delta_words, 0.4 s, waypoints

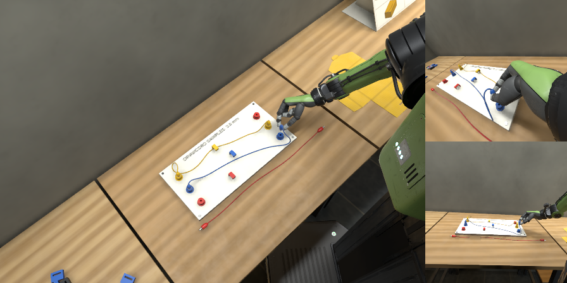R 183 1016 653, -44 66 -61, -81 0 58, 0, tips 15 37 124, 16 58 125, 7 45 63, -10 43 56. Base. Camera 1104, -6 86 50, 100 6 0

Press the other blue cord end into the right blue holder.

R right 2 down 14 away 1 cw 3t502513495i503486495m500500501r500500501 B500500500
